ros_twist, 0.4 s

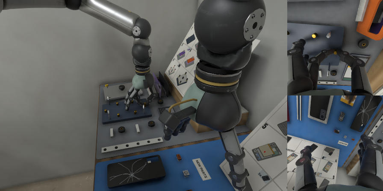R 398 -220 193, 0 0 -100, 0 100 0, 126, tips 0 -75 145, 23 74 147, 0 74 147, -23 74 147. L 536 185 33, 0 0 -100, 91 -41 0, 5, tips 0 13 145, 23 -82 143, 0 -10 147, -23 -82 143. Base. Camera 188 -349 464, 46 71 -53, 82 -57 -5

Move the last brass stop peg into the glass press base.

right_twist: {linear: {x: 0.000, y: 0.000, z: 0.000}, angular: {x: 0.00, y: 0.00, z: 0.00}}
right_gripper: {position: 0.126}
right_thumb: {thumb_x: 0.000, thumb_y: 0.000, thumb_z: 0.000}
right_index: {index_x: 0.000, index_y: 0.000, index_z: 0.000}
right_middle: {middle_x: 0.000, middle_y: 0.000, middle_z: 0.000}
right_ring: {ring_x: 0.000, ring_y: 0.000, ring_z: 0.000}
left_twist: {linear: {x: 0.000, y: 0.000, z: 0.000}, angular: {x: 0.00, y: 0.00, z: 0.00}}
left_gripper: {position: 0.007}
left_thumb: {thumb_x: 0.000, thumb_y: 0.015, thumb_z: 0.004}
left_index: {index_x: 0.000, index_y: 0.000, index_z: 0.000}
left_middle: {middle_x: 0.000, middle_y: -0.023, middle_z: 0.008}
left_ring: {ring_x: 0.000, ring_y: 0.000, ring_z: 0.000}
cmd_vel: {linear: {x: 0.000, y: 0.000}, angular: {z: 0.000}}
